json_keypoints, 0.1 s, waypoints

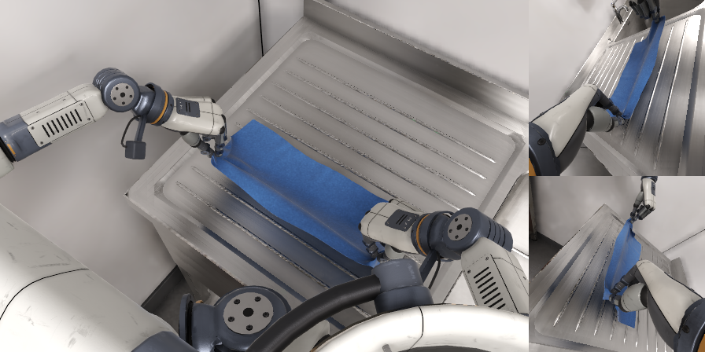R 222 -388 85, 0 -1 -100, 78 63 -1, 0, tips 15 38 125, 17 51 126, 6 45 63, -10 43 56, -22 42 50. L 460 -141 86, 0 -10 -100, -2 99 -10, 0, tips 14 -41 125, 16 -54 126, 6 -45 62, -10 -43 56, -22 -42 51. Camera -58 -207 846, 51 -2 -86, -13 -99 -5
{"right": {"points": [222.4, -385.8, 205.5, 214.5, -393.8, 85.6, 230.0, -381.2, 85.4], "thumb": [14.8, 38.3, 124.6], "index": [16.7, 51.4, 125.6], "middle": [6.1, 44.6, 62.9], "ring": [-10.2, 43.1, 55.9], "little": [-21.9, 41.8, 50.4]}, "left": {"points": [459.3, -129.3, 205.1, 459.5, -131.2, 84.7, 459.9, -151.1, 86.6], "thumb": [13.8, -41.2, 125.4], "index": [16.3, -54.1, 126.3], "middle": [6.5, -45.1, 62.4], "ring": [-10.0, -43.3, 55.7], "little": [-21.7, -41.5, 50.7]}}

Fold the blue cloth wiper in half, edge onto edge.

{"right": {"points": [191.5, -357.4, 170.0, 183.3, -364.2, 50.0, 199.1, -351.7, 49.9], "thumb": [16.1, 51.8, 119.7], "index": [18.9, 36.8, 119.8], "middle": [6.1, 44.6, 62.8], "ring": [-10.4, 43.3, 55.8], "little": [-21.2, 41.0, 51.0]}, "left": {"points": [430.7, -106.5, 170.1, 431.1, -100.9, 49.8, 428.2, -121.1, 50.6], "thumb": [15.6, -56.7, 119.7], "index": [18.8, -37.1, 119.7], "ring": [-10.1, -43.5, 55.6], "little": [-21.3, -41.5, 50.7]}}
